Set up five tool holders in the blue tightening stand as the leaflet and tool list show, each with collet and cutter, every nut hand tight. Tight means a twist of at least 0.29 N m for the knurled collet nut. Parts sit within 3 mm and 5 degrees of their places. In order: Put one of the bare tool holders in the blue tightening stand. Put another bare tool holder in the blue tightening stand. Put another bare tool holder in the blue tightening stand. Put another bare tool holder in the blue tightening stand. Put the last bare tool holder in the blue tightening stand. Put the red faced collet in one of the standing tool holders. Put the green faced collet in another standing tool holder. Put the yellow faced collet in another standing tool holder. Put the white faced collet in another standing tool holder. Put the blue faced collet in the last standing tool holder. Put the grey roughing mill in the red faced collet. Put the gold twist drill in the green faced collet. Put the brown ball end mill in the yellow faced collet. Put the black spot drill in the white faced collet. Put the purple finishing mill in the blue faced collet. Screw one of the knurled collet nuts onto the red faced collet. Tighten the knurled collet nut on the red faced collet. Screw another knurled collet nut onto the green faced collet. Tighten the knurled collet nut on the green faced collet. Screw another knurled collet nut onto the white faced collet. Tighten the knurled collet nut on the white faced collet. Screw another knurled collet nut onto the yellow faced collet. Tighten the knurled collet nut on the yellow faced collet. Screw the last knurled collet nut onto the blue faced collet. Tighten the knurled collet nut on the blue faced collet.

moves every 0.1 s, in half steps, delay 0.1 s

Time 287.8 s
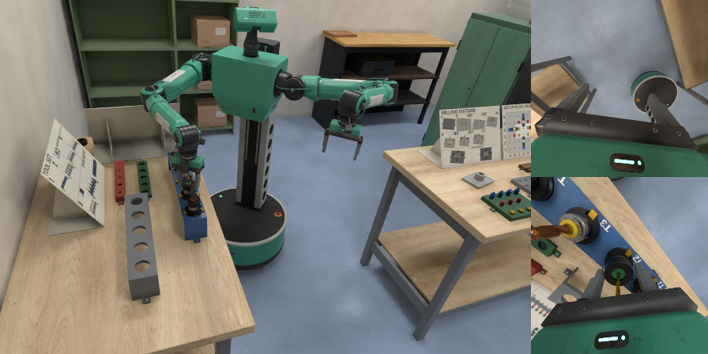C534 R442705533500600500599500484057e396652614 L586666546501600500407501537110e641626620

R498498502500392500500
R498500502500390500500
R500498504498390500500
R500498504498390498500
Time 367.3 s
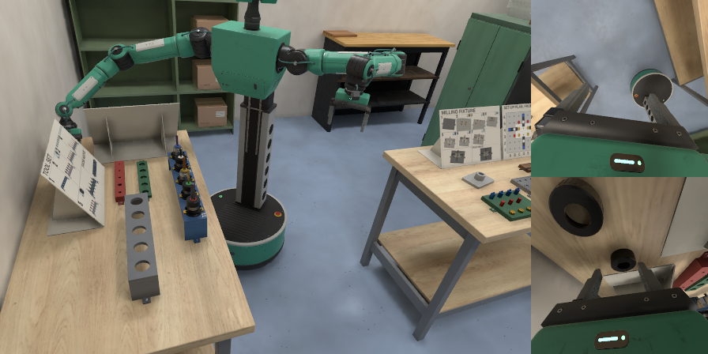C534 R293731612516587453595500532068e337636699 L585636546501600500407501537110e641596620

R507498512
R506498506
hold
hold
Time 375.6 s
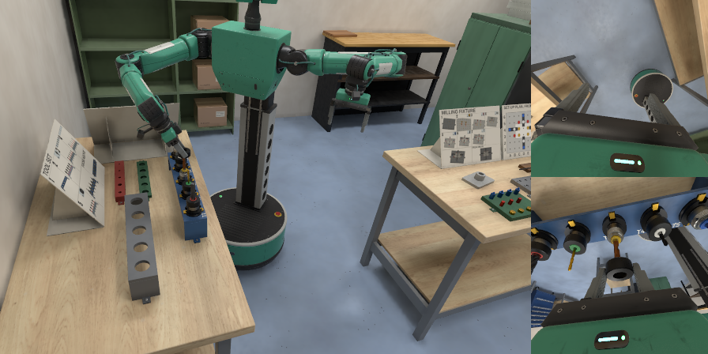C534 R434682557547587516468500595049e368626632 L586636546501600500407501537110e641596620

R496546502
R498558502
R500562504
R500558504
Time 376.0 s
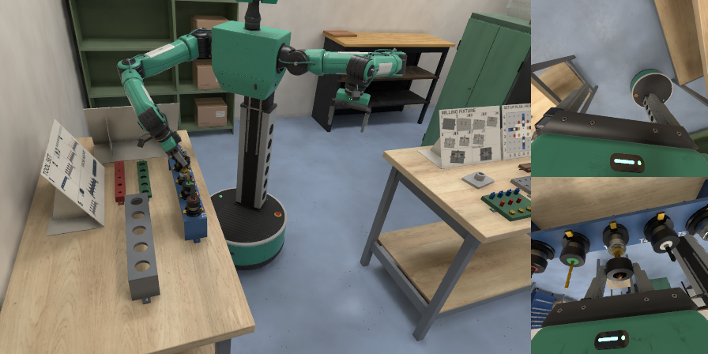C534 R434693556548586516468500595049e369631632 L586636546501600500407501537110e641596620

R500542502
R500528504
R498518504
R498516504
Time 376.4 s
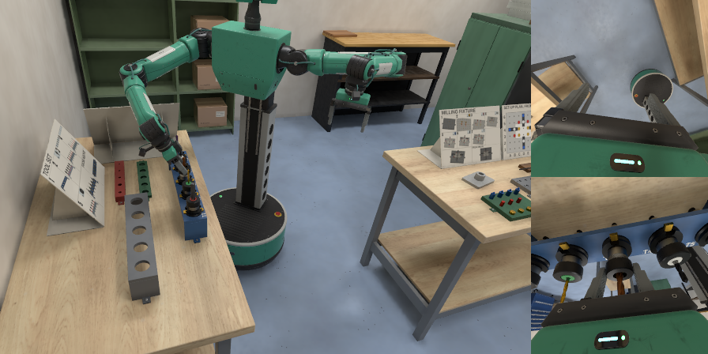C534 R434702557547587516468500595049e371636632 L586636546501600500407501537110e641596620

R498508504
R498506504
hold
hold
R498506504500500500510
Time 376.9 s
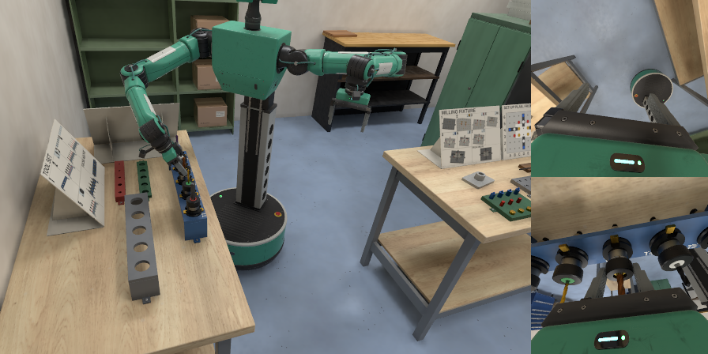C534 R434703556548586516468500595049e371637632 L586636546501600500407501537110e641596620

R498506504500500500509
hold
hold
R500496504498500508500
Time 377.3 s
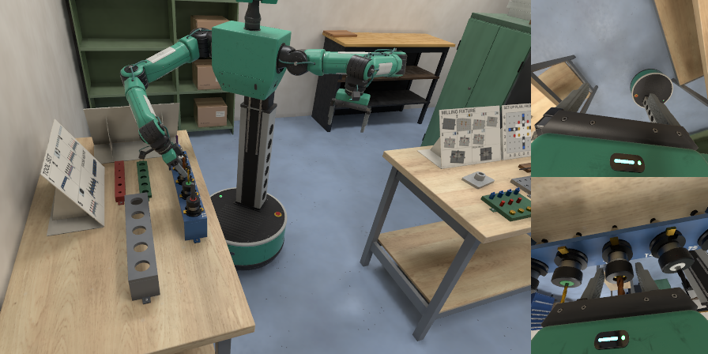C534 R434705556548586516468500595058e371638632 L586636546501600500407501537110e641596620

R500498504493500520500
R500498502490500530500
R500498504488500533500
R498496502488500535500e513456479
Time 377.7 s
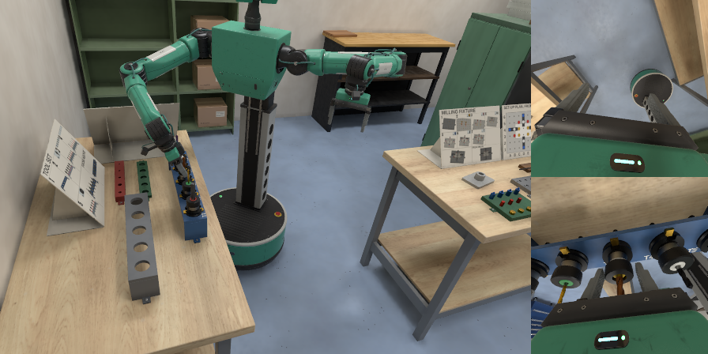C534 R434704557536592513468500595058e371634631 L586636546501600500407501537110e641596620

R498496502488500535500
R498496502488500533500
R498496504488500531500
R498496504489478523500
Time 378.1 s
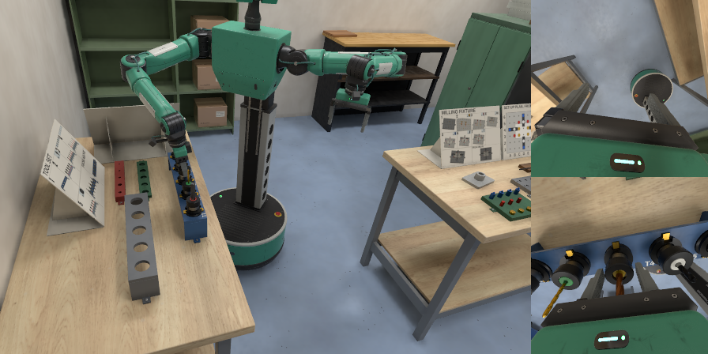C534 R434704556511599504468500595058e374625627 L586636546501600500407501537110e641596620

R498496502493436512500
R498498502498430504500
R498500502500462500500
hold
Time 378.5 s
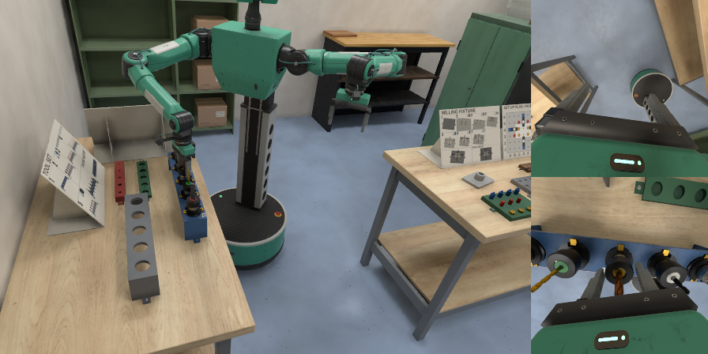C534 R434704556500600500438500579058e376622625 L586636546501600500407501537110e641596620

R500498504
hold
R500498502500508500460
R498500502500520500460
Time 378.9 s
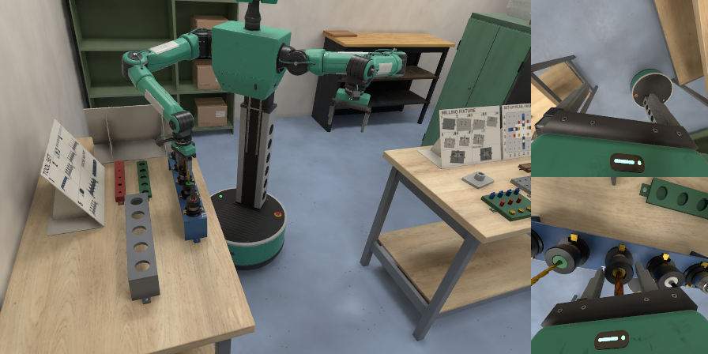C534 R434704556500600500435500576058e376622625 L586636546501600500407501537110e641596620

R498500504500546500460
R498500504500578500490
R498500504500598500490
R498500504502604500490e506500494
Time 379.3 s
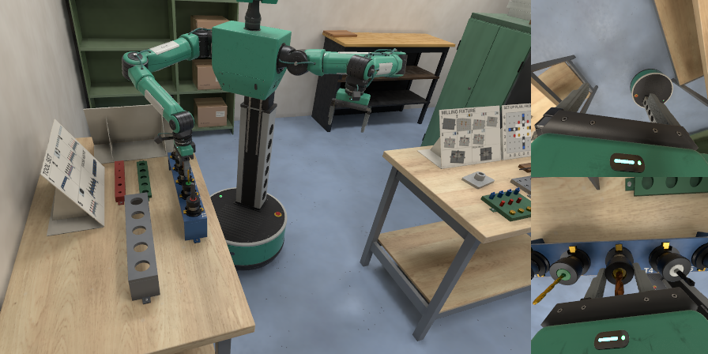C534 R434704556500600500464500593049e376622625 L586636546501600500407501537110e641596620

R498500504502604500500
R498500504502606500500
R498500504502606500500
R498500504502604500500
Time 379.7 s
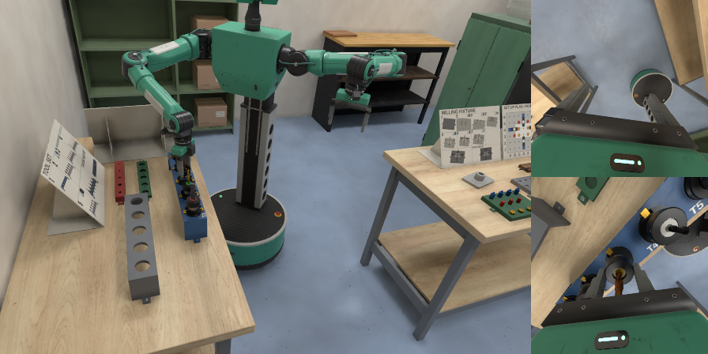C534 R434704556500600499540500591049e376622625 L586636546501600500407501537110e641596620

R498500504502604500500
R498500504502606500500
R498500504502606500500
R498500504502606500500e506502496
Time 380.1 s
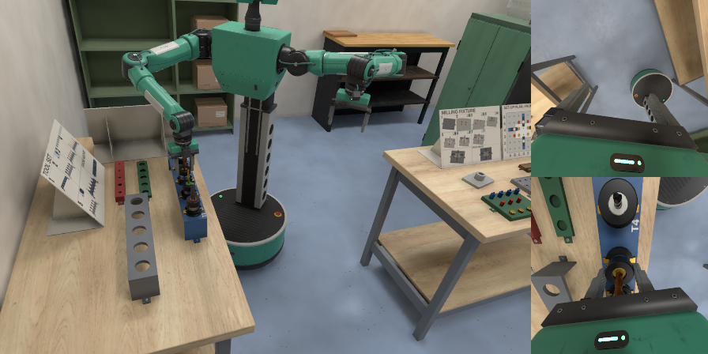C534 R434704556500600499593500537049e376623625 L586636546501600500407501537110e641596620

R500500504502606498500
R500500504502606500500
R500500504500606500500
R500500504500606500500
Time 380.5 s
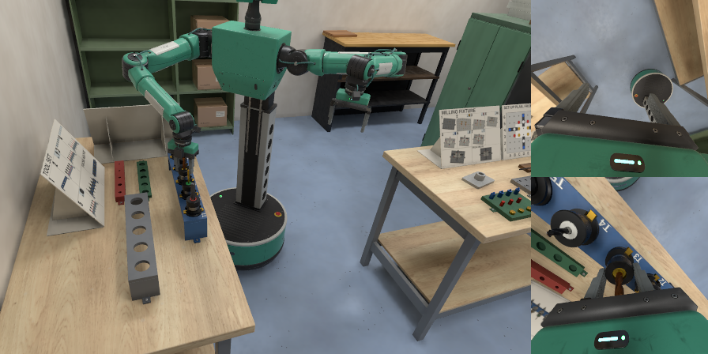C534 R434704556500600500592500460049e376623625 L586636546501600500407501537110e641596620

R500500504500606500500
R500500504502604500500e502502500
R500500504502604500500
R500500504502604500500
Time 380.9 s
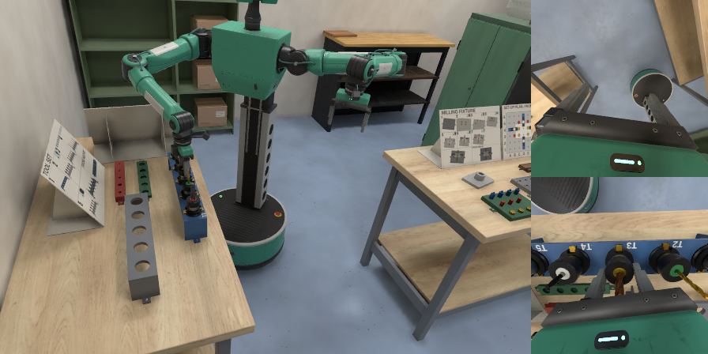C534 R434704556500600500537500407049e375624625 L586636546501600500407501537110e641596620

R500500504502606500500
R500500504502606500500
R500500504502584500510
R500500504502540500507
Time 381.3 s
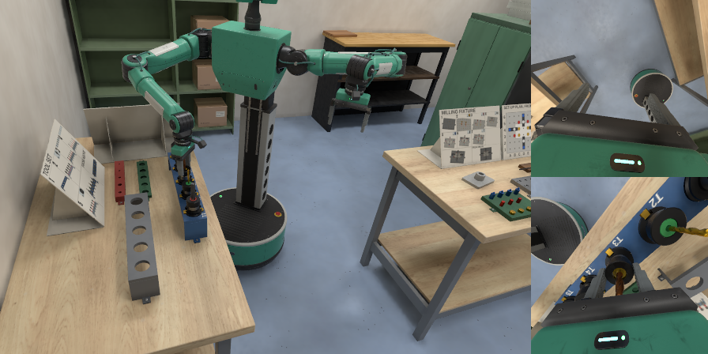C534 R434704556500600499461499408049e375625626 L586636546501600500407501537110e641596620

R500500504502510498500
hold
R498498502500500500500
hold
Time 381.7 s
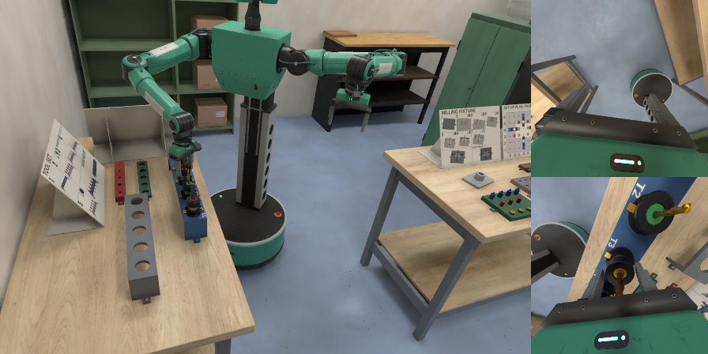C534 R434704556500600500445500417056e375626626 L586636546501600500407501537110e641596620

hold
R498498502500454500500e504492496
R498498504498408500500
R500496504498392498500
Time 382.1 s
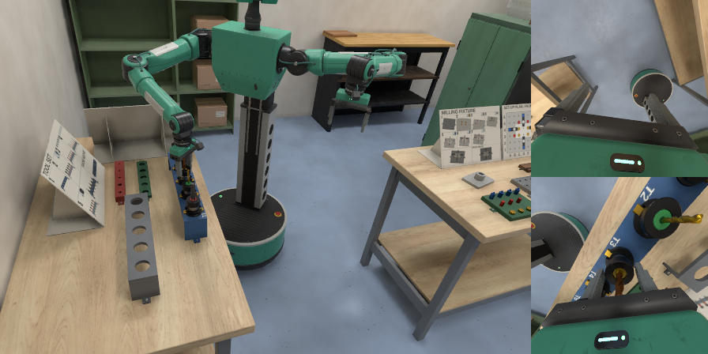C534 R433704556500600500465500406056e376625625 L586636546501600500407501537110e641596620

R500498502500390498500
R498498502500390500500
R500498502498390500500
R500498502498390500500
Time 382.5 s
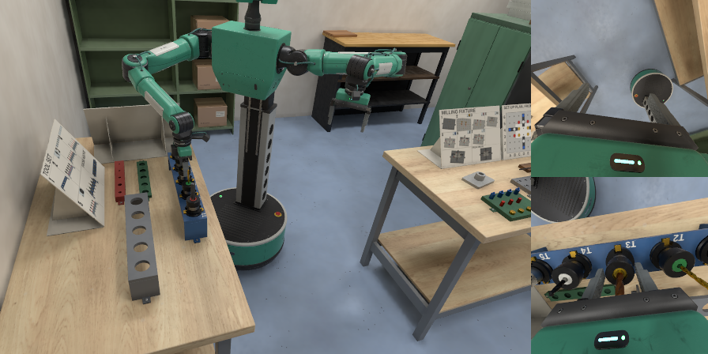C534 R433704556500600501544501410056e376624625 L586636546501600500407501537110e641596620

R500498504498390500500
R498498504498390498500
R498498502498392498500e502494498
R498498502498390500500
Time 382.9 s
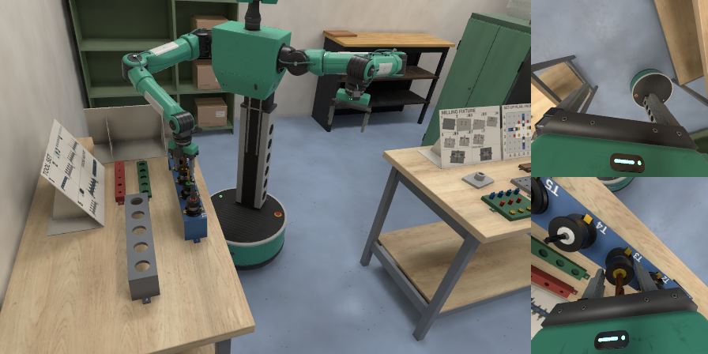C534 R434704556500600500596500471056e376624625 L586636546501600500407501537110e641596620

R500498502498390500500
R500498504500390500500
R500498504500392500500
R500498502498390500500
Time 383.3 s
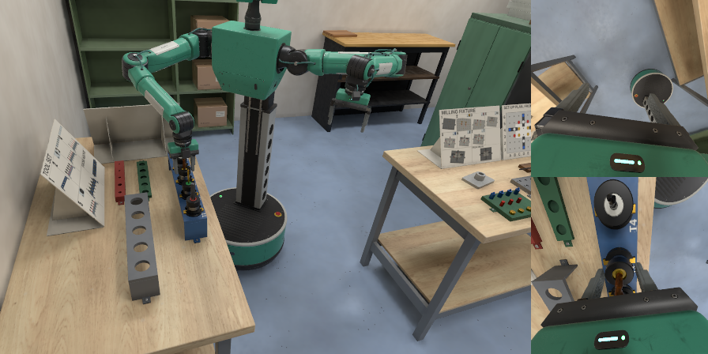C534 R434704556500600500586500550056e376623625 L586636546501600500407501537110e641596620

R500498502498390498500
R498498504500390498500
R498498504500390500500
R498500502498390500500
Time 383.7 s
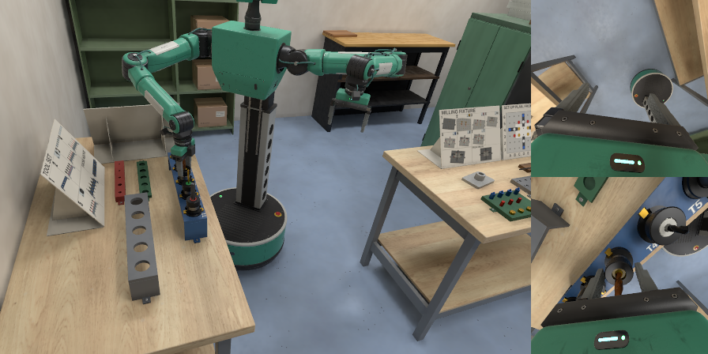C534 R434704556500600500523500597056e376623625 L586636546501600500407501537110e641596620

R500498502498390500500e506496494
R500498504500390500500
R500498502500392500500
R498498502500390498500
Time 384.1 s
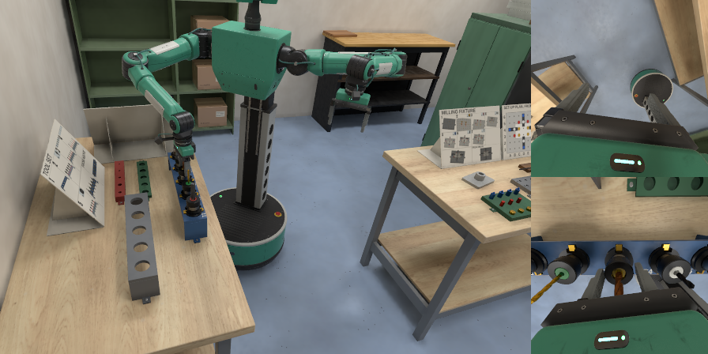C534 R434704556500600500444500583056e376622625 L586636546501600500407501537110e641596620

R498498502498390498500
R498498504498390500500
R500498504500390500500
R500498502500390500500
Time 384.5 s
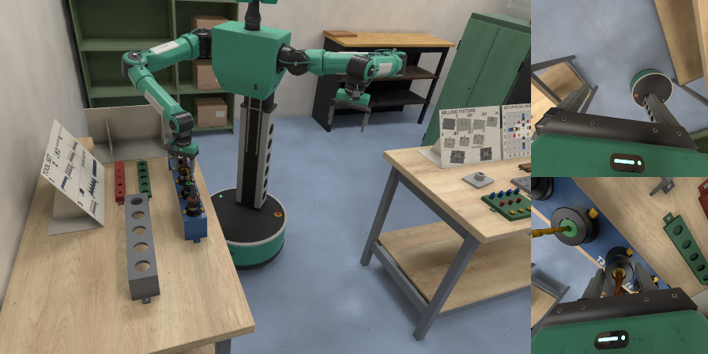C534 R433704556500600500401500516056e376622625 L586636546501600500407501537110e641596620

R500498502498398500500e506496494
R500498504498436500500
hold
R498498502
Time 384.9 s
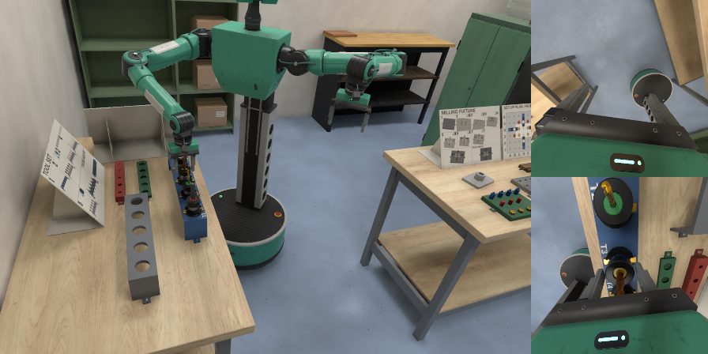C534 R434704557500600500409500458056e376621625 L586636546501600500407501537110e641596620

R498498502500500500500
hold
hold
R500498502500500500460
R500498502500500500460
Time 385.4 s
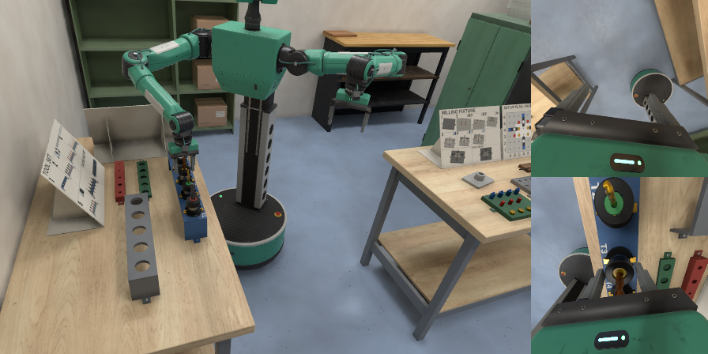C534 R434704556500600500409500458056e376621625 L586636546501600500407501537110e641596620

R500498502500500500460
R500498502500500500490
R500498502500508500490
R500498502500546500490
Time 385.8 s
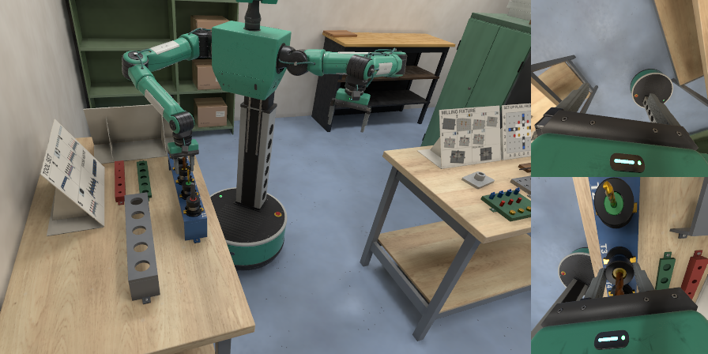C534 R434704556500600500409500458049e376621625 L586636546501600500407501537110e641596620

R500498502500586500500
R500498502500606500500
R498498502500610500500
R498498502500610500500
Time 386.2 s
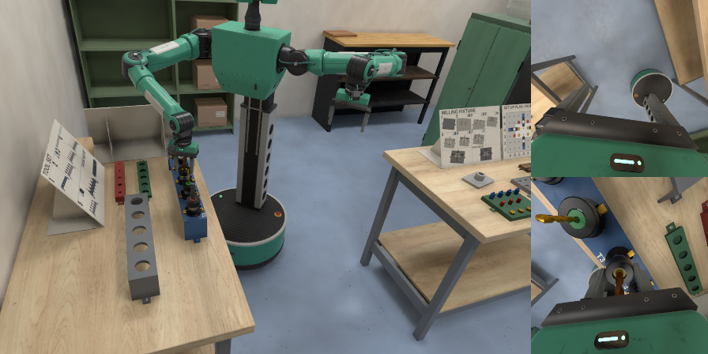C534 R434704556500600500402500520049e376622625 L586636546501600500407501537110e641596620

R498498502502610500500e506498494
R498498502502610500500
R498498504500610502500
R498498504500610502500
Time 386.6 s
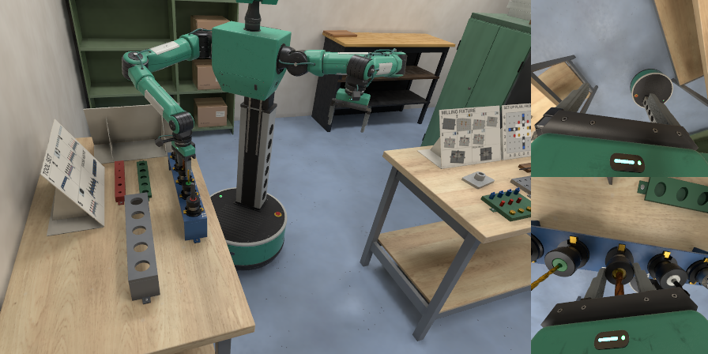C534 R434704556501600500448500585049e376622625 L586636546501600500407501537110e641596620

R498498504502610500500
R498498504502610500500
R498498504502610500500
R498498504502610500500
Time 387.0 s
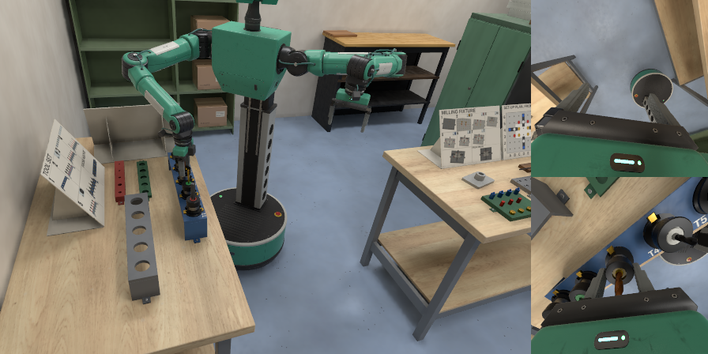C534 R434704556500600499526501596049e376623625 L586636546501600500407501537110e641596620

R498498504502610500500
R498498506504610500500e506500496
R498498506504610500500
R498498504502610500500
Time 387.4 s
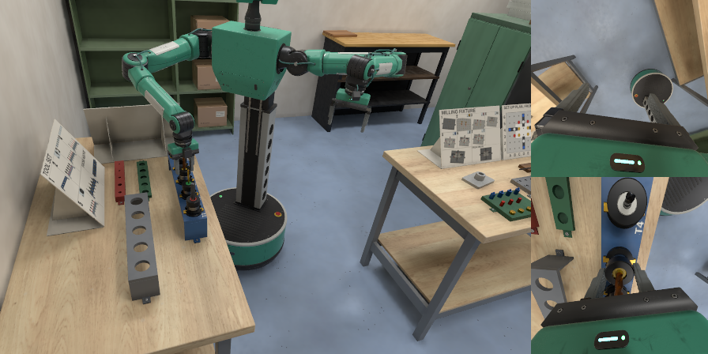C534 R434704556500600500588500547049e376623625 L586636546501600500407501537110e641596620

R498498504502610500500
R498498504502610500500
R500498504500612500500
R500498504500610500500e504500496
